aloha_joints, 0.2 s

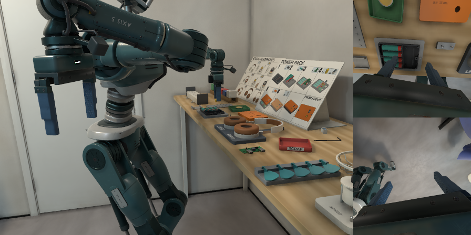R joints 88 18 72 113 84 108 48, 164 -571 1075, 0 0 -100, 0 -100 0, 110. L joints 79 93 -88 129 85 -82 51, 304 383 944, 0 0 -100, 27 -96 0, 74. Torso joints 419. Base. Camera 499 -1011 1200, -28 93 -24, 96 27 -4
[1.370, 1.630, -1.533, 2.245, 1.479, -1.439, 0.897, 0.67, 1.540, 0.319, 1.261, 1.967, 1.472, 1.877, 0.844, 1.00, 0.419, 0.000, 0.000, 0.000]

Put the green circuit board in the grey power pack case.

[1.381, 1.496, -1.494, 2.282, 1.487, -1.498, 0.952, 0.67, 1.539, 0.319, 1.261, 1.967, 1.472, 1.877, 0.845, 1.00, 0.419, 0.000, 0.000, 0.000]
